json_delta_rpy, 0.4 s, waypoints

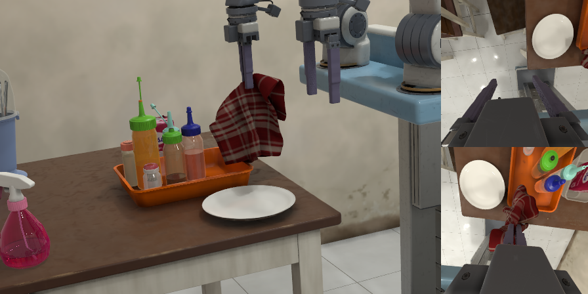R 576 -82 992, -1 -1 -100, 4 -100 1, 4. L 561 265 1027, 0 0 -100, 0 -100 0, 80. Camera 1149 1455 1316, -29 -92 -28, -94 33 -8

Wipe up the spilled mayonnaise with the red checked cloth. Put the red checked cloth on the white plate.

{"right": {"position": {"x": 52.6, "y": 113.3, "z": 0.6}, "rotation": {"roll": 0.5, "pitch": -0.4, "yaw": 8.0}, "grip": 0.00}, "left": {"position": {"x": 0.0, "y": 0.0, "z": -0.1}, "rotation": {"roll": -0.1, "pitch": 0.0, "yaw": 0.0}}}
